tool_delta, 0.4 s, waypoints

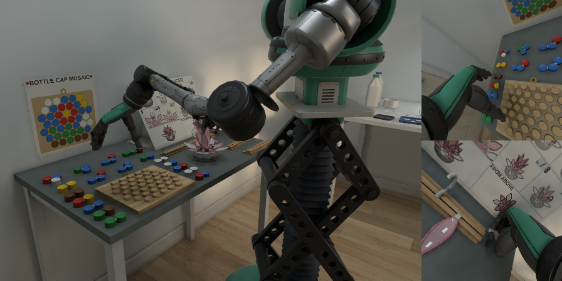R -2 478 1487, -4 100 2, -90 -5 43, 0, tips 17 35 106, 19 55 108, 7 44 67, -10 40 59, -21 40 54. L -270 310 868, 0 100 0, 100 0 0, 96, tips 15 12 123, 21 -106 124, 4 -106 125, -13 -107 122, -28 -104 102. Base. Camera 476, 0 32 95, 100 -1 0

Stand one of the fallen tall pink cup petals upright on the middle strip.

R498501485500500500501t501503499i500497498m500500499r500501499l500501499 L500500500500500500500 B500500500
